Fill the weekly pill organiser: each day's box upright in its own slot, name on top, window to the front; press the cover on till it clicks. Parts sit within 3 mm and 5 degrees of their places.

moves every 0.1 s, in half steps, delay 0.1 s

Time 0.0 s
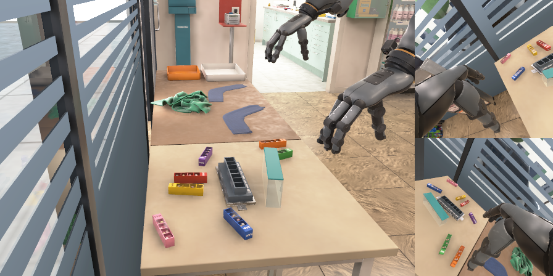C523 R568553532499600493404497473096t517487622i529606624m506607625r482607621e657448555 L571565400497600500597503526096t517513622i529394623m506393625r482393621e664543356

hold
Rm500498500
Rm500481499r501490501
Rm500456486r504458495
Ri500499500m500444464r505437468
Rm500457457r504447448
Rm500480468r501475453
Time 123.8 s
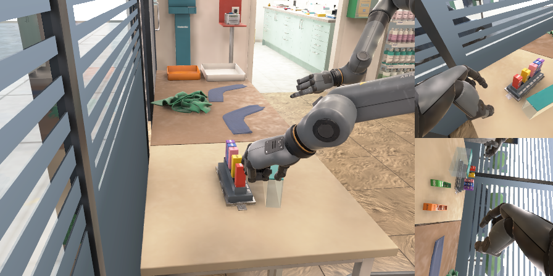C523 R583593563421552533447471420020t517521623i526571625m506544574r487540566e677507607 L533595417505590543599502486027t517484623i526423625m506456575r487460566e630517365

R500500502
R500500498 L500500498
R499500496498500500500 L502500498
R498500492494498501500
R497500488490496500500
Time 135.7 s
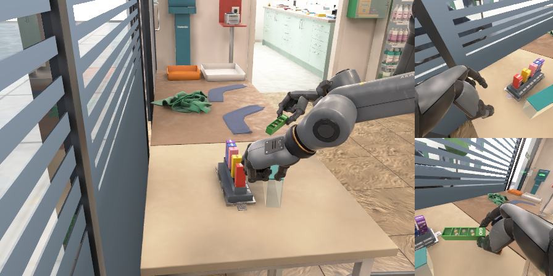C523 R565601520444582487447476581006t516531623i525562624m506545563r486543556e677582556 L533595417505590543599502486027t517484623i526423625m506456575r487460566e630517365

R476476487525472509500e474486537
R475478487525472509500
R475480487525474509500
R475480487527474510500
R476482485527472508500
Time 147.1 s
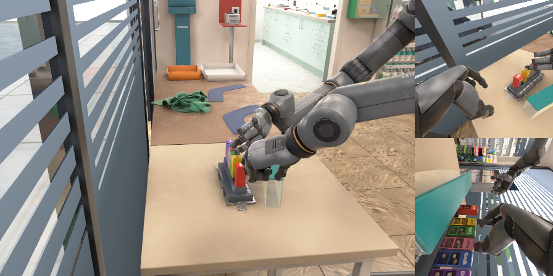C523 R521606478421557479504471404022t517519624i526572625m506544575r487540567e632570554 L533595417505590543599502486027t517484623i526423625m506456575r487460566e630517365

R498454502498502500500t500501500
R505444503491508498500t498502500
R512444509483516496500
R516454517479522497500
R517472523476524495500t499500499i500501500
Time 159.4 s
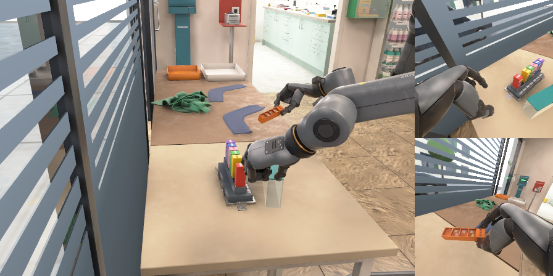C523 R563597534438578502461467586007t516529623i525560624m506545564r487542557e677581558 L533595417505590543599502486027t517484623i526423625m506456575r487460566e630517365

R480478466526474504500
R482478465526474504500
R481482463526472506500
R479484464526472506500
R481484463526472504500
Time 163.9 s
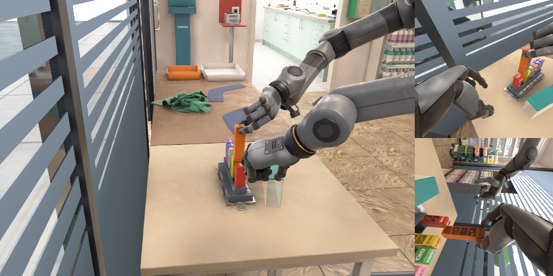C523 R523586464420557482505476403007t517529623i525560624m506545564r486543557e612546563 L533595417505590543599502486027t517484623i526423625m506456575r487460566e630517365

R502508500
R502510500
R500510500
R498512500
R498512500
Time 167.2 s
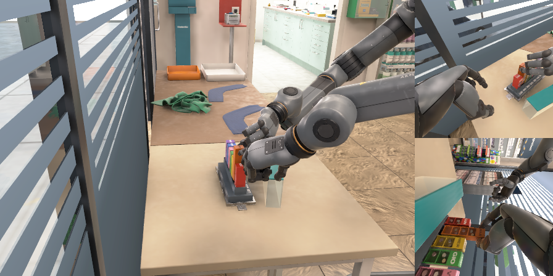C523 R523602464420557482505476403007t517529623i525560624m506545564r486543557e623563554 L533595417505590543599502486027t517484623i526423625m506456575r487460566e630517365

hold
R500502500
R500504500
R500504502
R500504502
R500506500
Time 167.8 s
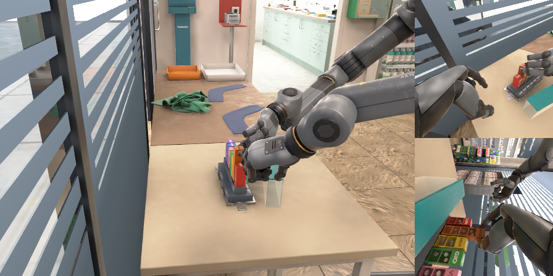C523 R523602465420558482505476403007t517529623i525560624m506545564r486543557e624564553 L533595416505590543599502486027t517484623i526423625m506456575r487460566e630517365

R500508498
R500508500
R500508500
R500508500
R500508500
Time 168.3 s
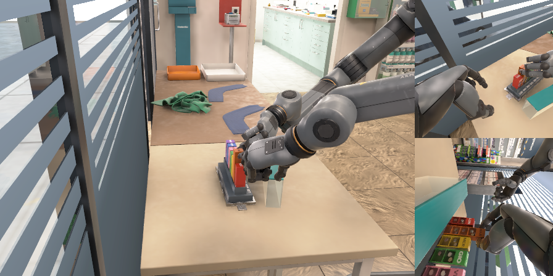C523 R523604465420558482505476403007t517529623i525560624m506545564r486543557e625566551 L533595416505590543599502486027t517484623i526423625m506456575r487460566e630517365

R498506500
R498506502
hold
R502502500
Rt501514496
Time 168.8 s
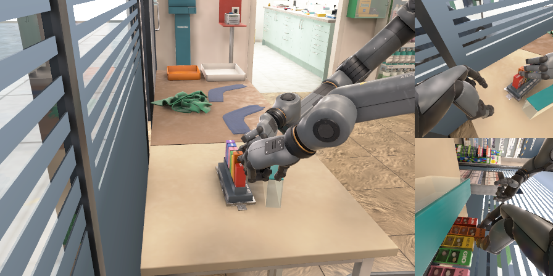C523 R523606465420558482505476403007t517529623i525560624m506545564r486543557e626568550 L533595416505590543599502486027t517484623i526423625m506456575r487460566e630517365

hold
hold
Rt501508498i499492497
Rt501501500i500499500
Rt500499500i500501500
Rt500498500i500501500
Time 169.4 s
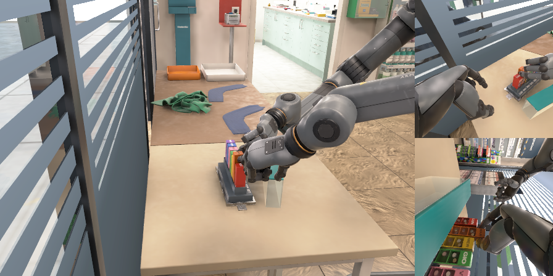C523 R523606465420558482505476403009t517528623i525562625m506545564r486543557e627568550 L533595416505590543599502486027t517484623i526423625m506456575r487460566e630517365

Rt500498500i500502500
Rt500498500i500502500
Rt500496500i500506500m500499503r500499503
Ri500506500m500499507r500499505
Rt500498500m500498507r500499505
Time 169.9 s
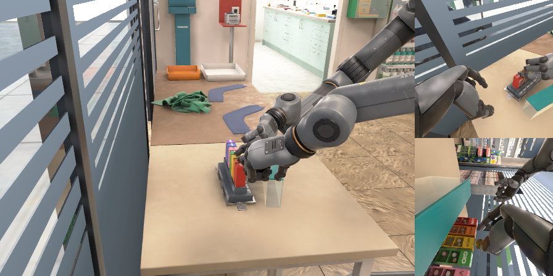C523 R523606465420557482505476403013t516525623i525565625m506545564r486543557e627568550 L533595417505590543599502486027t517484623i526423625m506456575r487460566e630517365

Rm500500506r500499505
Ri500501500m500500505r500499505
Rr500499504
hold
hold
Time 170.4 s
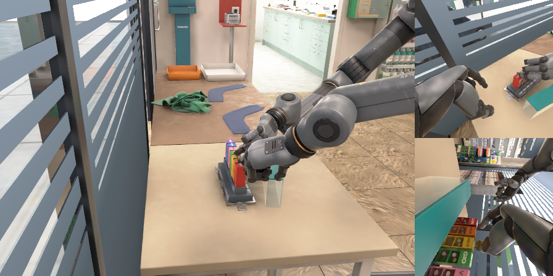C523 R523606465420557482505476403017t516523623i526570625m506543574r487541566e626568550 L533595417505590543599502486027t517484623i526423625m506456575r487460566e630517365

R500490500
R502478500
R502460502500504498500
R502446502497508495500
R507452503491516488500
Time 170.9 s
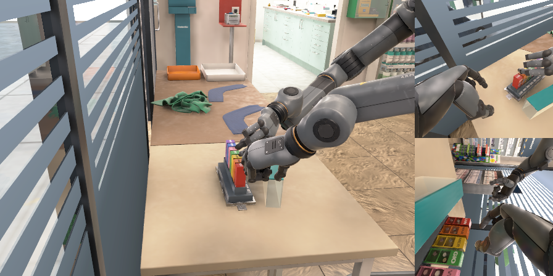C523 R523600465420558483503476403017t516523623i526570625m506543575r487541566e623563554 L533595416505590543599502486027t517484623i526423625m506456575r487460566e630517365

R513470503488526482500t500497500i500504500
R517484504487530480500t501491500i501509500
R519488504487530480500t500486500i501514500
R519490504487530480500t500482500i501517500
R518490506487530480500t500481500i502518500
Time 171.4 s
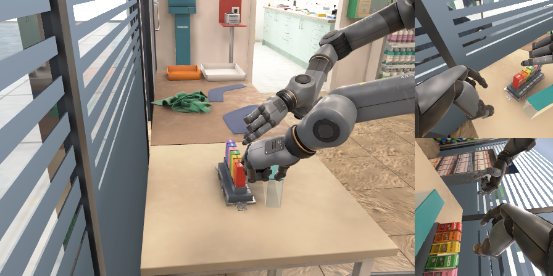C523 R528594466428569494475466409033t517513623i527581625m506543575r487541566e613547562 L533595416505590543599502486027t517484623i526423625m506456575r487460566e630517365

R519494504487530480500t500481500i501518500e493492497
R519494504487530480500t500483499i501516499
R517494502487530480500
R517496504485532481500
R517496504486532483500
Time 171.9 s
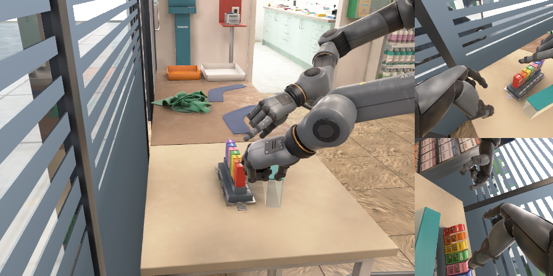C523 R534593467443582503444464425069t517488622i529604624m506543575r487541566e611546561 L533595417505590543599502486027t517484623i526423625m506456575r487460566e630517365

R515496505488530482500
R517498504487530480500
R517502504487530480500e499508486
R519502502487530480500
R519502502487530480500
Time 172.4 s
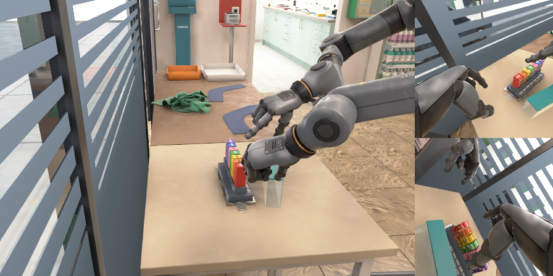C523 R540593468460591506420468450069t517487622i529604624m506543575r487541566e612549558 L533595417505590543599502486027t517484623i526423625m506456575r487460566e630517365

R519506504487530480500
R517508504487530480500
R515510505487530480500
R515512505487530480500
R515516505487532480500
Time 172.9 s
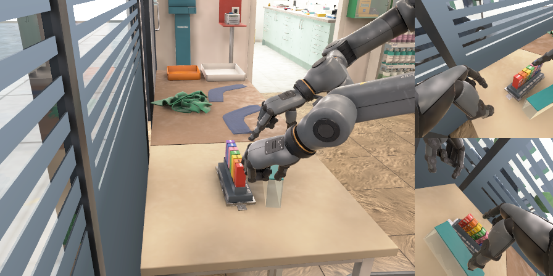C523 R545595468479598503404480478069t517487622i529604624m506543575r487541566e614554553 L533595417505590543599502486027t517484623i526423625m506456575r487460566e630517365

R513518505488530482500
R511520504488526484500
R509522504491522486500e505508487
R505520503493516489500
R502518502497510495500
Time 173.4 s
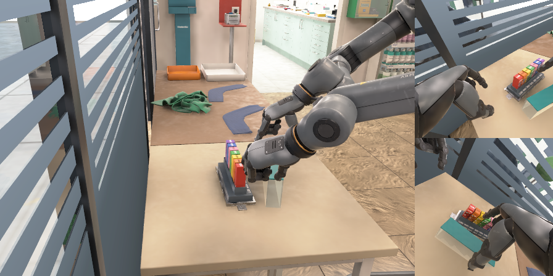C523 R549600469495600495400495504069t517487622i529604624m506543575r487541566e616558548 L533595416505590543599502486027t517484623i526423625m506456575r487460566e630517365

R502512500
R502504500500502498500
hold
R500498500500500500500
hold
R500500500m500501501
Rm500502511r500499505
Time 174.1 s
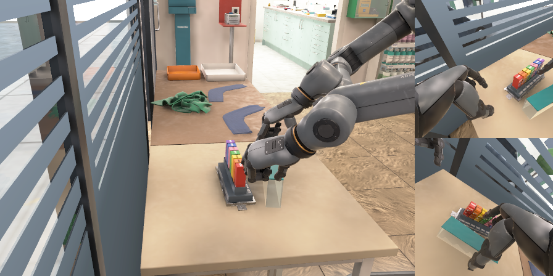C523 R549602469497600494400497507070t517487622i529604624m506543575r487541566e616559547 L533595417505590543599502486027t517484623i526423625m506456575r487460566e630517365

Ri500502499m500512532r500501525
Rm500540546r499527550
Ri500503499m500559537r496554550
Rm500544519r495564528
Rm500525502
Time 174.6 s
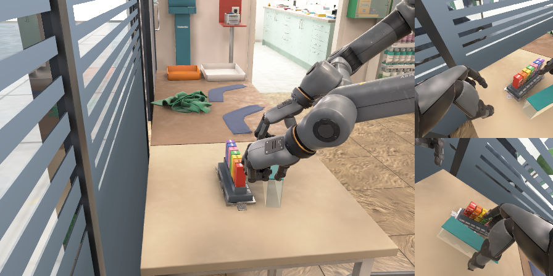C523 R549602469497600494400497507086t517487622i529602625m506578622r486562616e616559547 L533595417505590543599502486027t517484623i526423625m506456575r487460566e630517365

Rm500512499r498518498
Rm500508499r499507499
hold
hold
hold
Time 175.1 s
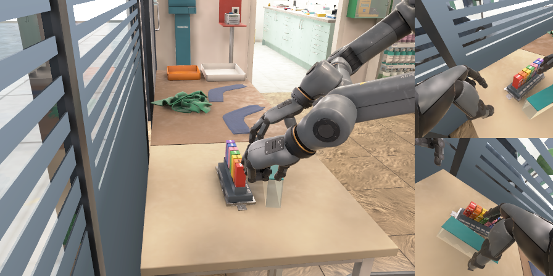C523 R549602469497600494400497507096t517487622i529606623m506607624r482608621e616559547 L533595417505590543599502486027t517484623i526423625m506456575r487460566e630517365

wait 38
Rt500510502i500497501m500497500r500497500
R500504502t500516502i499492501m500491500r501491500
R500506502t500518502i499489501m500488500r501488500
R498510502t500507500i499488500m500488500r501489500
R498510500498500500500t500506500i499489500m500488500r501489500
R500510500t500506500i500498500m500498500r501493500
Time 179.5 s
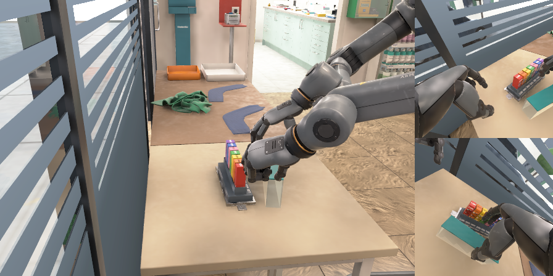C523 R549604469497600494400497507074t517504624i528594625m506595624r483596621e617559547 L533595417505590543599502486027t517484623i526423625m506456575r487460566e630517365

R500510500t500503500i500498500m500499500r500500499
R498510502t500502500i500499500m500499500r500497500
R498510500t500506500i500494500m500496500
R500512500t500499500i500497500
R500512500
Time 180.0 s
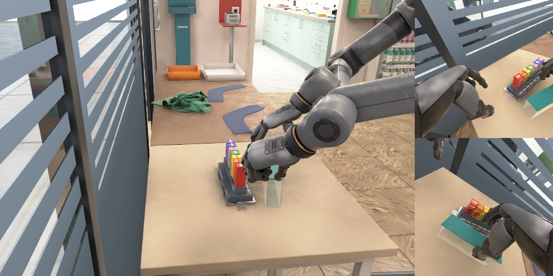C523 R549606469496600494400497507063t517509624i527588625m506589624r484588621e617560547 L533595417505590543599502486027t517484623i526423625m506456575r487460566e630517365

R500510500
R500510500
R500510500
R500510500
R500512500
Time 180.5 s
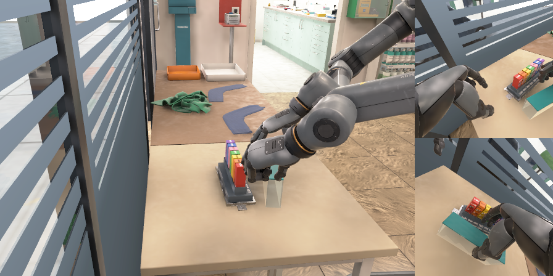C523 R549609469497600494400497507063t517507624i527586625m506587624r484587621e618561547 L533595417505590543599502486027t517484623i526423625m506456575r487460566e630517365

R500512500
R500512502
R502512502
R502512500
R500510500
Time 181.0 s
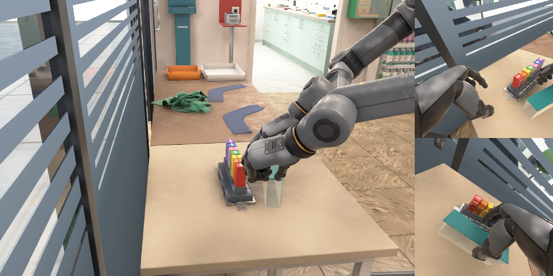C523 R549613469496600494400497507063t517507624i527586625m506587624r484587621e619562547 L533595416505590543599502486027t517484623i526423625m506456575r487460566e630517365

R500510500
R500510500
R500512500
R500512502
R500510502
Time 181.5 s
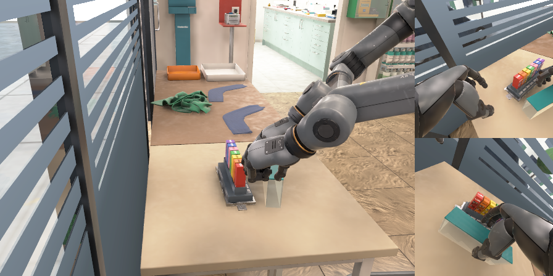C523 R549616469497600493400497507063t517507624i527586625m506587624r484587621e620562546 L533595417505590543599502486027t517484623i526423625m506456575r487460566e630517365

R500510500e497498503
R500512500
R500510500
R500508498
hold
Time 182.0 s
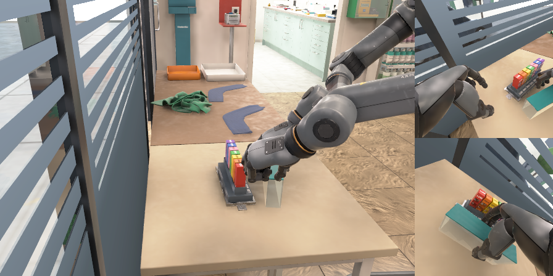C523 R549619469496600493400497507063t517507624i527586625m506587624r484587621e619563546 L533595417505590543599502486027t517484623i526423625m506456575r487460566e630517365

hold
Ri500499500
Rt500505500i500495500m500495500r500496500
hold
Ri500495500m500495500r500495500
Rt500504500i500495500m500495500r500495500
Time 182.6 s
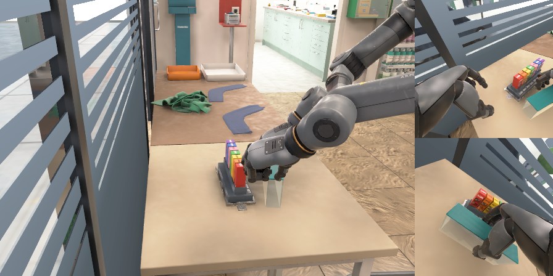C523 R549620469496600493400497507055t517511624i527582625m506583624r484584621e619563546 L533595417505590543599502486027t517484623i526423625m506456575r487460566e630517365

Rt500504500i500495500m500495500r500495500
Rt500504500i500495500m500495500r500495500
Rt500504500i500495500m500495500r500495500
Rt500504500i500495500m500495500r500495500
Rt500504500i500495500m500495500r500494500
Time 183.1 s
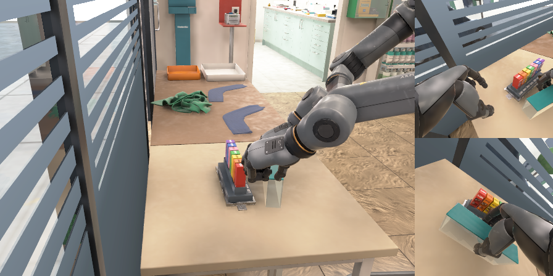C523 R549620469496600493400497507043t517516624i526575625m506576625r485576621e619563546 L533595417505590543599502486027t517484623i526423625m506456575r487460566e630517365

Rt500504500i500495500m500495500r501494500
Rt500499500i500499500m500495500r501494500
Ri500501500m500498500r500497500
Rt501512498i500494499m500498499r500498499
Rt502525495i499488497m500496498r500497499
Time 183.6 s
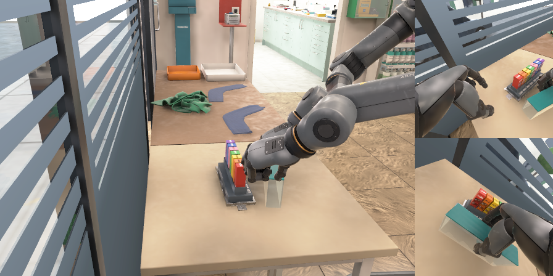C523 R549619469496600493400497507039t517516624i526572625m506571625r485570622e619563546 L533595417505590543599502486027t517484623i526423625m506456575r487460566e630517365

Rt502532492i499484496m500493498r500496499
Rt502529492i499484496m500493498
Rt502529492i499483496m500491498
R500496500
R500492500i499482495r500495499
R500482500
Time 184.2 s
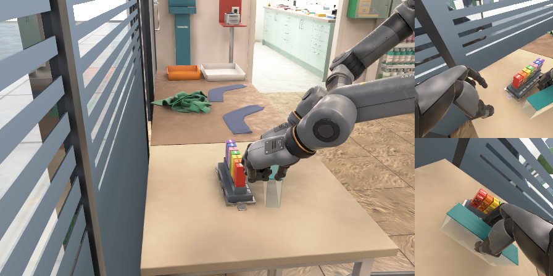C523 R549619469496600493400497507034t517520624i526571625m506571625r485570621e619563546 L533595417505590543599502486027t517484623i526423625m506456575r487460566e630517365

R500470502
R498456502
R498444500500498498500
R496436499500496498500
R493432497500494500500e481478508
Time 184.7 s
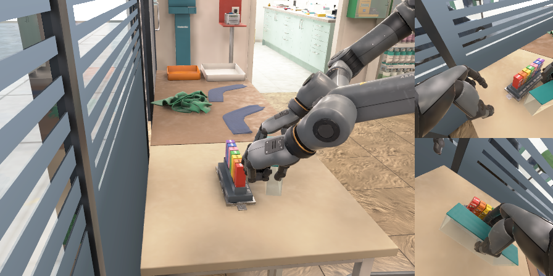C523 R548608469497600493400497507034t517519624i526570625m506571625r485570621e618561547 L533595417505590543599502486027t517484623i526423625m506456575r487460566e630517365

R487430499500492500500
R484434502500490500500
R473440508500488500500
R461448511500486500500
R449460512500486500500
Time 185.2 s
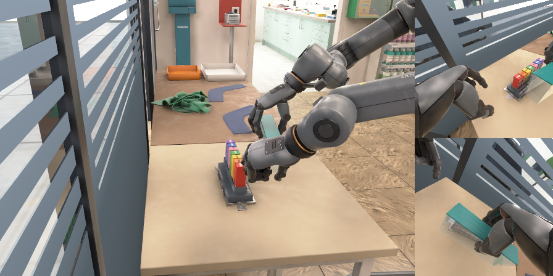C523 R543591470497600493400497497034t517519624i526570625m506571625r485570621e613555549 L533595416505590543599502486027t517484623i526423625m506456575r487460566e630517365

R440478514500486500500
R438492514500486500500e481470496
R437498512500490500500
R449506510500494500500
R463514507498496502500
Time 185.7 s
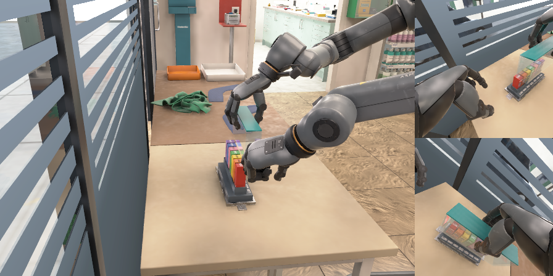C523 R527587473499600493401498486034t517519624i526570625m506571625r485570621e608547548 L533595417505590543599502486027t517484623i526423625m506456575r487460566e630517365

R475514506
R486512503
R494506501500500500500
hold
hold
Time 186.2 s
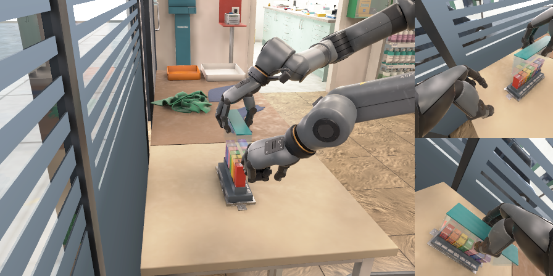C523 R522590474499600492401497484034t517519624i526570625m506570625r485570621e607546545 L533595417505590543599502486027t517484623i526423625m506456575r487460566e630517365

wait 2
R500502500
R500504500
R500504500
R500506502
R500508502
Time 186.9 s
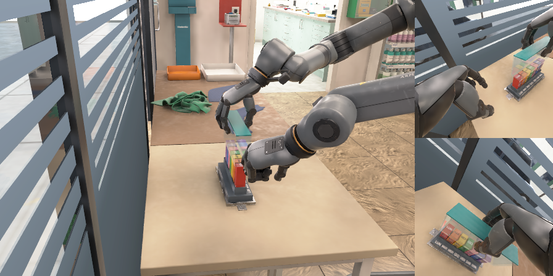C523 R522591474498600492401497484034t517519624i526570625m506570625r485570621e607546545 L533595416505590543599502486027t517484623i526423625m506456575r487460566e630517365

R500510502
R500510500
R502510500
R502510500
R500510500
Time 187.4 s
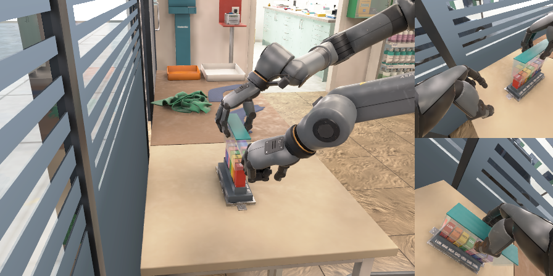C523 R522594474498600492401497484034t517519624i526570625m506570625r485570621e607547545 L533595417505590543599502486027t517484623i526423625m506456575r487460566e630517365

R500510500
R500510498
R500510498
R500510500
R502512500
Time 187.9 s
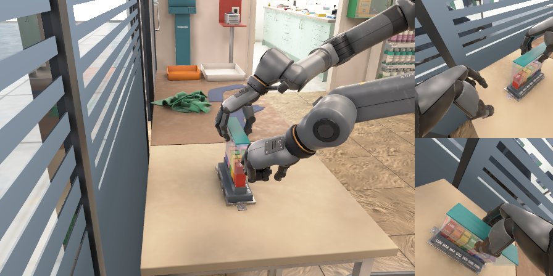C523 R522597474498600492401497484034t517519624i526570625m506570625r485570621e608548544 L533595417505590543599502486027t517484623i526423625m506456575r487460566e630517365

R502512500
R500510502
R500510502
R500510502
R500510500
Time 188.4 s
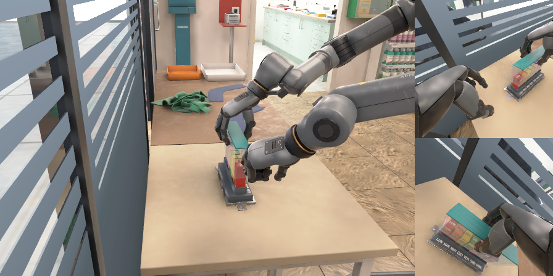C523 R522600474499600492401497484034t517519624i526570625m506570625r485570621e608549544 L533595417505590543599502486027t517484623i526423625m506456575r487460566e630517365

R500510500
R500510500
R500510500
R500510500
R502512500
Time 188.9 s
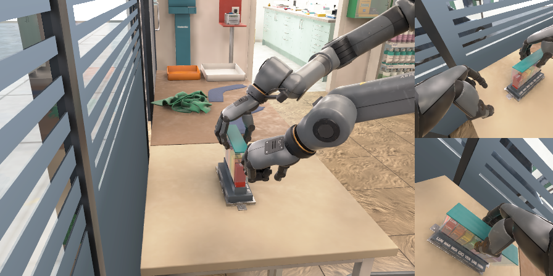C523 R522603474498600492401497484034t517519624i526570625m506570625r485570621e609550543 L533595417505590543599502486027t517484623i526423625m506456575r487460566e630517365

R502512500
R502510500
R500508500
R500506500
R500504500
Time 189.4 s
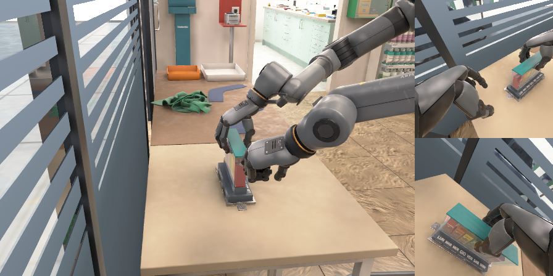C523 R522606474498600492401497484034t517519624i526570625m506570625r485570621e610551542 L533595417505590543599502486027t517484623i526423625m506456575r487460566e630517365

hold
hold
R500500502
R500500502498500502500
hold
R498500500
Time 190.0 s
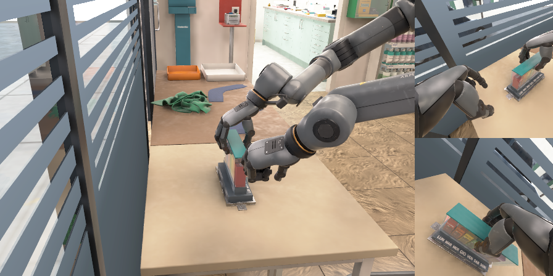C523 R522606474498600492401497484034t517519624i526570625m506570625r485570621e610552543 L533595416505590543599502486027t517484623i526423625m506456575r487460566e630517365

R498502500
R500502500
R502502500
R502502500
R502504500
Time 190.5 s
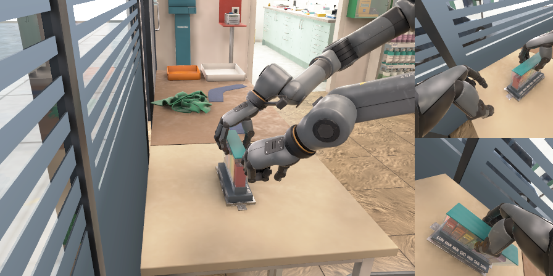C523 R522607474497600492401496484034t517519624i526570625m506570625r485570621e610552542 L533595416505590543599502486027t517484623i526423625m506456575r487460566e630517365

R500504500
R500504500
R500504500e497496503
R500504500
R498502502
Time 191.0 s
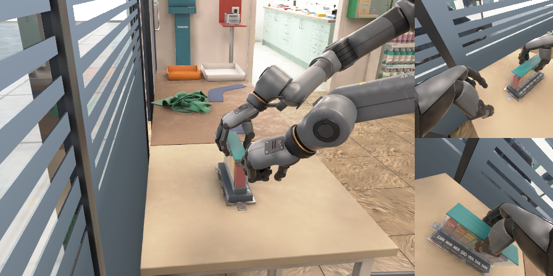C523 R522608474498600492401496484034t517519624i526570625m506570625r485570621e610552542 L533595416505590543599502486027t517484623i526423625m506456575r487460566e630517365

R498504500
R500506500
R500504500
R500504500
R500506500
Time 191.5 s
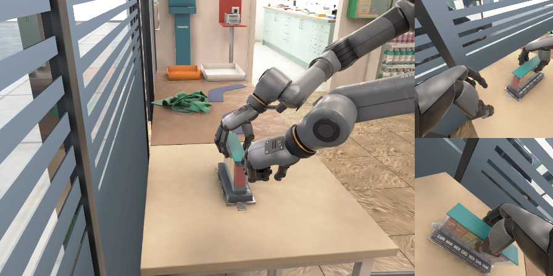C523 R522610474498600492401496484034t517519624i526570625m506570625r485570621e610552542 L533595416505590543599502486027t517484623i526423625m506456575r487460566e630517365

R500506500
R500506500
R500506500
R500506500
R500506500
